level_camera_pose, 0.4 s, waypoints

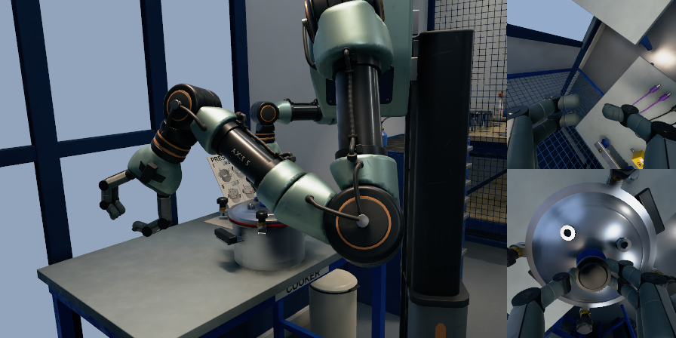R 27 342 1317, 1 100 -3, 100 -1 1, 31, tips 0 -24 144, 12 24 146, -12 23 146. L -229 237 732, -57 81 12, 80 58 -16, 25, tips 0 22 130, 12 -20 131, -12 -20 130. Base. Camera 556, -1 20 98, 100 4 0
R507585579501600497600499501031t500500500i500500500m500500500 L443559433443581512580558484025t500500500i500500500m500500500 B500500500

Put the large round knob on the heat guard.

R507587580501600497600499501016t500514496i500488497m500489497 Lt500501500
